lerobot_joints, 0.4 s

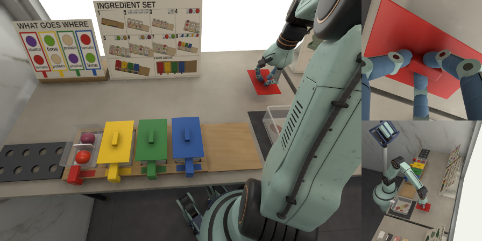R joints 50 14 100 10 59 -29, 303 -350 75, 1 0 -100, 90 -43 0, 17, tips 0 -21 145, 10 5 145, -15 7 145. Torso joints 180. Base. Head -29 57. Camera 39 177 528, 47 -26 -84, -48 -88 0
{"j1.pos": 49.5, "j2.pos": 14.2, "j3.pos": 99.6, "j4.pos": 9.8, "j5.pos": 59.3, "j6.pos": -28.7, "grip.pos": 12, "thumb_x.pos": 0.0, "thumb_y.pos": -21.2, "thumb_z.pos": 144.6, "index_x.pos": 10.4, "index_y.pos": 4.8, "index_z.pos": 145.3, "middle_x.pos": -14.9, "middle_y.pos": 6.8, "middle_z.pos": 145.3, "t1.pos": 180.0, "forward.pos": 0.0, "left.pos": 0.0, "turn_left.pos": 0.0, "pan.pos": -28.7, "tilt.pos": 57.4}

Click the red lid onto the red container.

{"j1.pos": 50.4, "j2.pos": 11.8, "j3.pos": 94.6, "j4.pos": 9.2, "j5.pos": 66.9, "j6.pos": -28.2, "grip.pos": 13, "thumb_x.pos": 0.0, "thumb_y.pos": 3.4, "thumb_z.pos": 130.9, "index_x.pos": -22.9, "index_y.pos": -12.6, "index_z.pos": 115.8, "middle_x.pos": 19.0, "middle_y.pos": -11.0, "middle_z.pos": 118.4, "t1.pos": 180.0, "forward.pos": 0.0, "left.pos": 0.0, "turn_left.pos": 0.0, "pan.pos": -28.7, "tilt.pos": 57.3}
